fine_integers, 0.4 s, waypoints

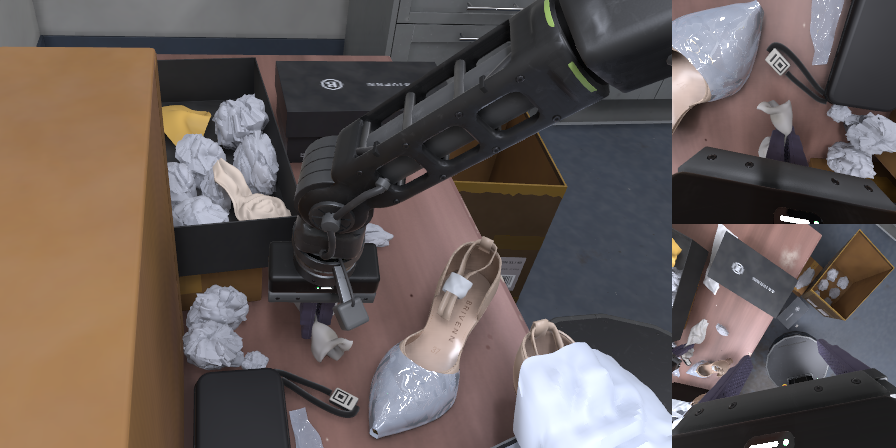R 462 22 376, 0 0 -100, 0 -100 0, 110. L 466 491 15, 13 -16 -98, 78 63 0, 4. Camera 220 899 600, 37 -65 -66, -82 -57 10
46193,2172,37561,31398,11,-31,11000,46608,49094,1531,12685,26684,-1329,377

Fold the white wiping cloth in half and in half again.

46199,2171,37560,31408,12,-14,11000,44751,48777,1609,11778,26983,-1214,0
